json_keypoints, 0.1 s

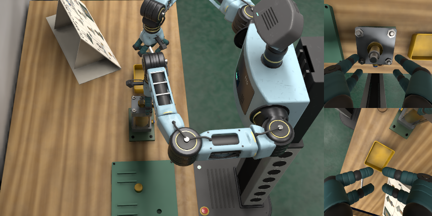R 415 -228 201, 0 0 -100, 88 47 0, 14, tips 19 -15 109, 19 15 109, -19 15 109, -19 -15 109. L 420 -33 159, 0 1 -100, 0 -100 -1, 72, tips 18 42 131, 19 -46 131, -19 -42 131, -19 42 132. Base. Camera 498 816 1447, -7 -54 -84, -100 6 5
{"right": {"points": [414.9, -227.8, 321.4, 400.4, -235.5, 201.4, 430.0, -219.7, 201.5], "thumb": [18.6, -15.1, 109.1], "index": [18.6, 14.7, 108.9], "middle": [-18.6, 15.3, 109.0], "ring": [-18.6, -15.1, 109.3]}, "left": {"points": [420.1, -33.9, 279.2, 419.8, -79.1, 158.9, 419.6, 12.9, 159.5], "thumb": [18.4, 41.8, 131.0], "index": [18.6, -46.4, 131.2], "middle": [-18.6, -42.4, 131.4], "ring": [-18.6, 42.3, 131.5]}, "base": [0.0, 0.0, 0.000]}

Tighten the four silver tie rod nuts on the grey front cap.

{"right": {"points": [416.0, -227.7, 321.0, 401.1, -235.5, 200.9, 431.2, -219.4, 201.0], "thumb": [18.6, -15.6, 109.0], "index": [18.6, 14.9, 108.9], "middle": [-18.6, 15.2, 109.1], "ring": [-18.6, -15.0, 109.4]}, "left": {"points": [472.7, -34.4, 277.6, 472.7, -79.0, 157.5, 472.7, 10.5, 157.7], "thumb": [18.5, 42.1, 131.0], "index": [18.6, -42.3, 131.4], "middle": [-18.6, -42.2, 131.2], "ring": [-18.6, 42.2, 131.4]}, "base": [0.2, 0.0, 0.000]}
